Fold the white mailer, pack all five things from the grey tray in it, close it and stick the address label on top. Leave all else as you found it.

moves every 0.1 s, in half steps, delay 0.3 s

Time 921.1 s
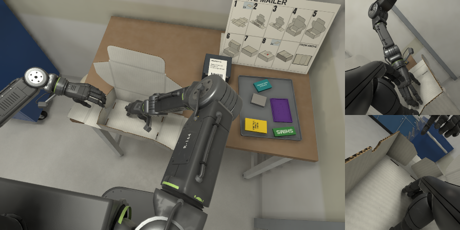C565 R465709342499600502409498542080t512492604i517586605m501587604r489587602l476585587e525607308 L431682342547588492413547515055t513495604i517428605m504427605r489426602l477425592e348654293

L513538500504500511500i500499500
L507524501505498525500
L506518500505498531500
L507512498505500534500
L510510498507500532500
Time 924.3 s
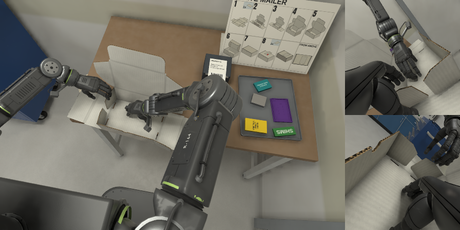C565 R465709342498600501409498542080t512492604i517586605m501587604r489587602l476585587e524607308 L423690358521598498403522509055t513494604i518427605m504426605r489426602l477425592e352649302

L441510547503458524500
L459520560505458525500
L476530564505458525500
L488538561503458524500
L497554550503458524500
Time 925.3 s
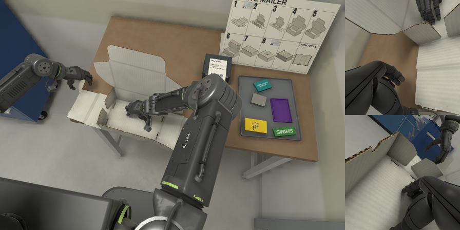C565 R465709342498600501409498542080t512492604i517586605m501587604r489587602l476585587e524607308 L403701377487599502412490454055t513494604i518427605m504426605r489426602l477425592e352647304

R504500495 L497526476
L493512462
R501500493500498500500 L491504458500498500500
R501500490500494500500 L490504460499496502500
R499500489500492500500 L489504464499492502500
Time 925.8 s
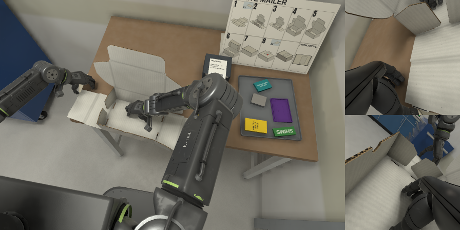C565 R465709342498600501409498542080t512493604i517586605m503587605r489587602l476585587e524606308 L403708375486599503413489452056t513494604i517426605m504426605r489426602l477425592e352649302

R498500487500490500500 L487504465499490502500i501502501
R496500486500488500500e492498503 L487506465499488502500i501503501e486502485
R497500485500488500500 L490506465499488502500i501504501e480496480
R496500486500490500500 L489506464499490502500i501505500
R498502487500492500500t501499500 L489502464499492502500i501506500
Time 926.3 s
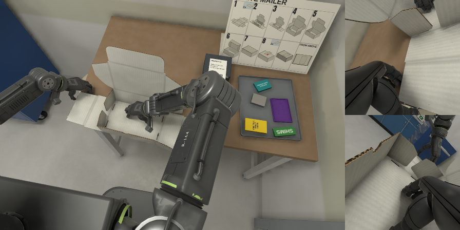C565 R465708340498600501407498537080t512493604i517586605m503586605r489587602l476585587e523605308 L401708368486599502416489448057t513494604i517424605m504426605r489426602l477425592e346649297

R499510492500494500500 L493486478499494502500i502506500
R501516496m500501500 L498468490
R503518497 L497456485500492494500
Rt501500500 L493458468499486486500
Rt501501500 L489468448500480479500
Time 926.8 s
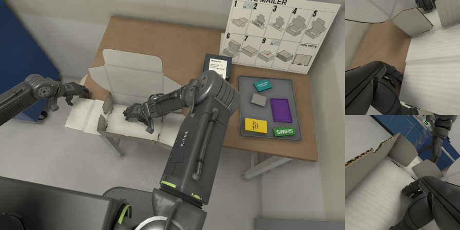C565 R464709339498600501405498531080t512492604i517586605m503586605r489587602l476585587e523605309 L399706363486599501419489443055t513494604i518428605m504426605r489426602l477425592e341647293

L486478443500480476500i500504500
L491488455500486482500i500505501
Rt502502501
Rt502503501 Li500507500
Ri501500500m497499502 Li500508500
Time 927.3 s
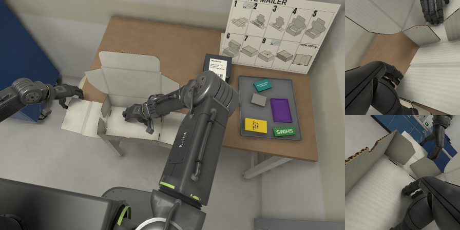C565 R464709338498600501405498530080t512491603i517586605m506587604r489587602l476585587e522605309 L397700355498600501425499433056t513494604i518424605m504426605r489426602l477425592e333643285

Rt502504501m496499502
Rt501504501m496498502 Li501507500
L501498498t500506500i501502501m500495500r500494500l500495498
Rt501504501m495497502 L499498502t500511500i501495501m500489500r500489500l499491496
L496498507t500515499i501488499m500485500r500485500l500490496
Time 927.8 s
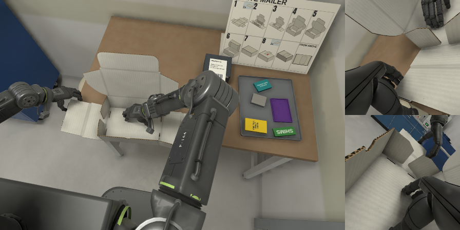C565 R464709338498600501405497530080t513491604i518586605m506588605r489587602l476585587e522605309 L397700354500600501426500432056t513494604i517425605m504426605r489426602l477425592e332642284

Rt501505501i499500500m494496502 L495496515t500517496i501481495m500483497r500484497l500488493
L493484526500508500500t500516493i500480491m500483493r500485494l500487491
Rm495495501 L490460539500520500500t501517490i500483489m500484490r500483489l499486489
Rm495495501 L489442546500532500500t498515489i499487490m500487490r500484489l497486487
Rm495494501 L494432550500538500500t500509492i500489492m500490492
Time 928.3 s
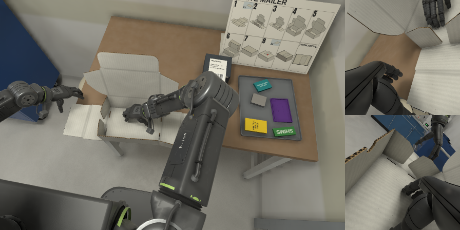C565 R464709338497600501405497530080t512491603i517586605m504588605r489587602l476585587e522605309 L396699356500600501426500433080t513516601i518405601m504405602r489405599l477410584e333642285

Rt502506501 L501436548500540500500t500504495r500495496
L505444546500542500500t501502498l499497496
Rm497494502 L509452545500542500500t500501499
L510458540500542500500
Rm498493502 L519462533500542500500l499498497
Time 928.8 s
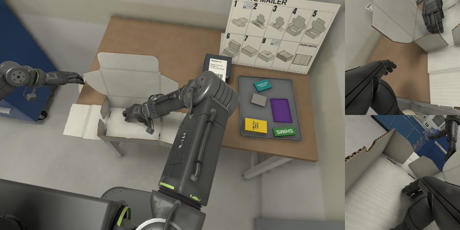C565 R464709338498600501405497530080t513491603i517586605m502588605r489587602l476585587e522605309 L395687365500600501411500454080t513531590i518390590m504390591r489389588l475397573e336639294

Rm498492502 L532464525500542500500
L547470516500538500500e541486551
Rm498491502 L565478511500534500500e539476552
Re504518498 L561486505500526500500e530474545
Rm498490502 L543492502500516500500
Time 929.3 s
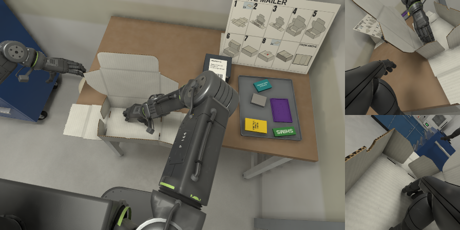C565 R464709338498600501405497530080t513492603i517586605m502589605r489587602l476585587e522605309 L399679372501600500401501483080t513531589i518390590m504390591r489389588l475397572e344638305

hold
Rm499490502
Rt500505501m499489502
hold
L503500497
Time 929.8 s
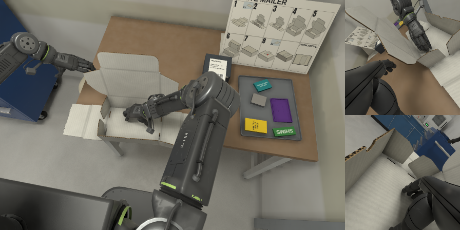C565 R464709338498600501405497530080t513492603i517586605m503588605r489587602l476585587e523606308 L407677373500600500400500495080t513531589i518390590m504390591r489389588l475397572e348635310

Rm499488501 L503500479
L501500459
L498502441
Rt499506501 L499500433
Rm499488502 L501500440
L501498453
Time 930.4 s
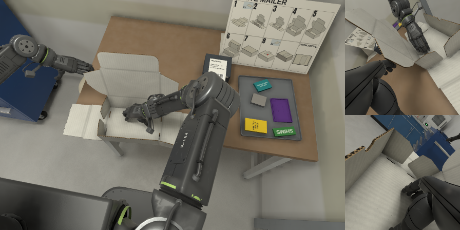C565 R464709338498600501405497530080t513491603i517586605m503587605r489587602l476585587e523606308 L406677368500600501400500495080t513531589i518390590m504390591r489389588l475397572e344635307

L500498463
Rm499487502 L500498466
L500498476
Rt499506501
Rt498506501m499486502
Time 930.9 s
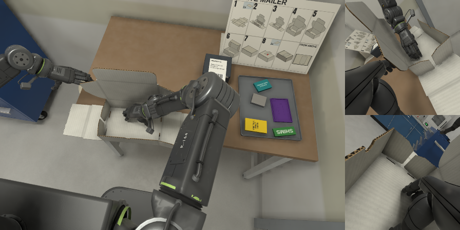C565 R464709338498600501405497530080t513491603i517586605m503588605r489587602l476585587e523606308 L406677358500600501400500495080t513531589i518390590m504390591r489389588l475397572e338634301

L503500500
L503500508i500501500
L504498520
Rm500485502 L505498528i500500499
L503500534
L489504538
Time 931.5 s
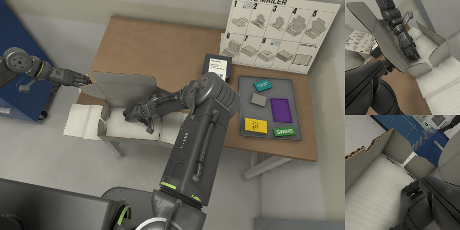C565 R464709338497600501405497531080t513491603i517586605m503588605r489587602l476585587e523606308 L406677357501600500400501495080t513531589i517390590m504390591r489389588l475397572e338634301

L468508541
Rm499485501 L441520523501498496500
Rt497506501 L418534498502496491500
Rm499484501 L405552476502494489500
L401564465502492486500
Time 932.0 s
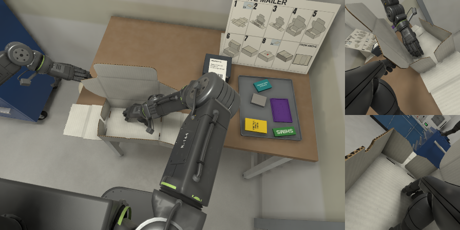C565 R464709338497600501405497531080t513491603i517586605m503587605r489587602l476585587e523606308 L403678364501600500400501495080t513531589i517390589m504390591r489389588l474397572e340634303

L404570452502490486500e448488432
L407570439502488486500e446480427
Rm500485501 L415568427502488486500e449474427
L423570421500488487500
L437572417500490487500
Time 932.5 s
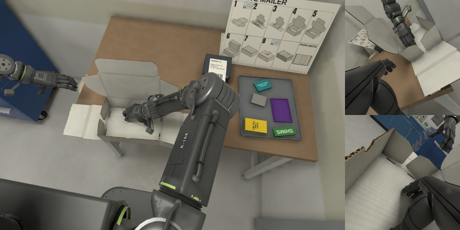C565 R464709338497600501405497531080t513491603i517586605m503587605r489587602l476585587e523606308 L384689358511599502401511490080t513531589i517390589m504390591r489389588l474397572e329633290

Rm500485502 L450578414502490489500
L465586415502492489500
Rm501485502 L478596415501492490500
L487604420501494490500
L493606425502496491500
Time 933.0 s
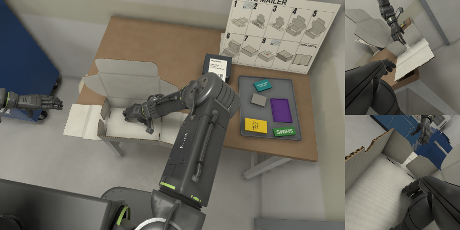C565 R464709338497600501405497531080t513491603i517586605m503586605r489587602l476585587e523606308 L370704341520598504404521482080t513531589i517390589m504390591r489389588l474397572e322629276

L515586442501496493500
L541562461502498494500e521544484
L564534478
Rt497506501 L570512486500500497500
L559482490
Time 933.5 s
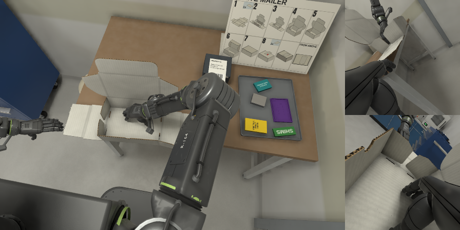C565 R464709338497600501405497531080t513491603i517586605m503586605r489587602l476585587e523606308 L369724327527596507406528479080t513531589i517390589m504390591r489389588l474397572e326640268

L539454494
L522434495
L516424500500502503500
Rt496506501 L520418501499504504500
Rm500485501 L526412504499506504500
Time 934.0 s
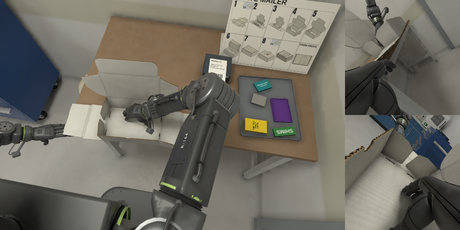C565 R464709338497600501405497531080t513491603i517586605m503586605r489587602l476585587e523606308 L380723324529596507407529479080t513531589i517390589m504390591r489389588l474397572e325638269

L534412506
Rm500485501 L543414508499506502500
L552418513500508500500
L557426517500508500500m499499499
L545448515500506500500
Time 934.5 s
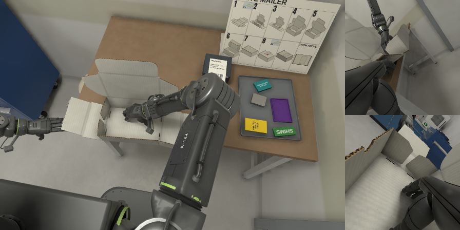C565 R464709338497600501405497531080t513490603i517586605m503586605r489587602l476585587e523606308 L385706324526596506406527481080t513531589i517390589m504390591r489389588l474397572e320624272

hold
L511490502
Lm500498499
hold
hold
